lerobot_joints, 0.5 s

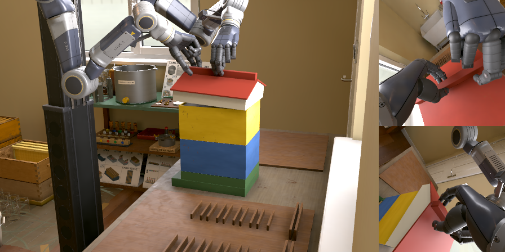R joints -23 17 4 111 37 -89 -77, 427 36 381, 47 20 -86, -16 98 14, 47, tips 15 16 125, 24 77 125, 6 78 125, -10 41 66, -21 39 60. L joints 30 57 -60 81 76 -80 -42, 517 54 378, 2 -3 -100, -18 98 -3, 12, tips 16 -34 124, 25 -60 125, 7 -61 125, -10 -43 56, -22 -42 51. Torso joints 845. Base. Camera 1162 -1163 605, -51 81 -28, 85 53 -2
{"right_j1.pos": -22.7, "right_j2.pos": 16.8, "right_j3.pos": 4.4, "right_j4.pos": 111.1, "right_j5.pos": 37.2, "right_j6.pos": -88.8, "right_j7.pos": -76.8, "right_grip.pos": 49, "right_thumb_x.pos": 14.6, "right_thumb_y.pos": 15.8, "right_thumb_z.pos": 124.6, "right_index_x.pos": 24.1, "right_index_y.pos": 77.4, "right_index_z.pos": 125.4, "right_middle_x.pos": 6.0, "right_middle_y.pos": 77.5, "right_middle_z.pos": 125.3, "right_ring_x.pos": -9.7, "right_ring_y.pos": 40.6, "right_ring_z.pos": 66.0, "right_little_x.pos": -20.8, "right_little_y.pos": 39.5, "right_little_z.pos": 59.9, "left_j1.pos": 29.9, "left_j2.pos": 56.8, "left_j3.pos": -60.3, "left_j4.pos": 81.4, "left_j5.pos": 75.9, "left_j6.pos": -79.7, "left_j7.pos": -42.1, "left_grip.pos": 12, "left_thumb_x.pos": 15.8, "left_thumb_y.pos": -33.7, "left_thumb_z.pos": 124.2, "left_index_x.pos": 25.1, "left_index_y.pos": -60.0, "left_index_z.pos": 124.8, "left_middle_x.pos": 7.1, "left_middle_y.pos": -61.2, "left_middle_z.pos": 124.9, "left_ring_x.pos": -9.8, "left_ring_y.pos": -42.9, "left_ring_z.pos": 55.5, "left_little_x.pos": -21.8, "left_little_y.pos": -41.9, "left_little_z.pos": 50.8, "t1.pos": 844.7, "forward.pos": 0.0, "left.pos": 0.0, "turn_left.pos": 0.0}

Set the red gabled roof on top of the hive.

{"right_j1.pos": -22.7, "right_j2.pos": 16.5, "right_j3.pos": 4.5, "right_j4.pos": 111.1, "right_j5.pos": 37.3, "right_j6.pos": -88.6, "right_j7.pos": -77.0, "right_grip.pos": 18, "right_thumb_x.pos": 14.7, "right_thumb_y.pos": 29.3, "right_thumb_z.pos": 124.7, "right_index_x.pos": 24.1, "right_index_y.pos": 59.8, "right_index_z.pos": 125.4, "right_middle_x.pos": 6.0, "right_middle_y.pos": 69.1, "right_middle_z.pos": 125.6, "right_ring_x.pos": -9.8, "right_ring_y.pos": 40.6, "right_ring_z.pos": 65.7, "right_little_x.pos": -20.6, "right_little_y.pos": 39.5, "right_little_z.pos": 60.1, "left_j1.pos": 29.9, "left_j2.pos": 56.9, "left_j3.pos": -60.2, "left_j4.pos": 81.6, "left_j5.pos": 76.0, "left_j6.pos": -79.8, "left_j7.pos": -41.9, "left_grip.pos": 0, "left_thumb_x.pos": 21.2, "left_thumb_y.pos": -67.7, "left_thumb_z.pos": 108.2, "left_index_x.pos": 20.2, "left_index_y.pos": -43.2, "left_index_z.pos": 117.9, "left_middle_x.pos": 5.5, "left_middle_y.pos": -45.4, "left_middle_z.pos": 117.0, "left_ring_x.pos": -9.9, "left_ring_y.pos": -43.1, "left_ring_z.pos": 55.2, "left_little_x.pos": -21.2, "left_little_y.pos": -41.1, "left_little_z.pos": 51.6, "t1.pos": 844.9, "forward.pos": -0.1, "left.pos": -0.3, "turn_left.pos": 0.0}
